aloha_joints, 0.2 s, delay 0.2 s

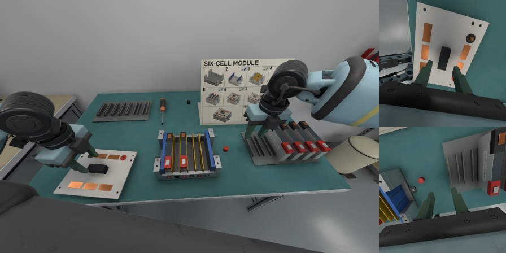R joints 122 38 -95 102 -85 88 -129, 501 -171 123, 0 0 -100, 22 -98 0, 38. L joints 135 88 -111 137 91 -89 144, 323 368 95, -1 -1 -100, 100 8 -1, 46. Torso joints 422. Base. Head 9 48. Camera 184 12 478, 66 11 -74, 16 -99 0
[2.361, 1.531, -1.936, 2.395, 1.582, -1.552, 2.516, 0.42, 2.135, 0.664, -1.657, 1.780, -1.475, 1.539, -2.249, 0.34, 0.422, 0.000, 0.000, 0.000, 0.158, 0.832]

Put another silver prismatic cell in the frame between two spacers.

[2.360, 1.531, -1.936, 2.395, 1.581, -1.552, 2.516, 0.42, 2.116, 0.832, -1.644, 1.656, -1.493, 1.575, -2.529, 0.34, 0.421, 0.000, 0.000, 0.000, 0.157, 0.832]
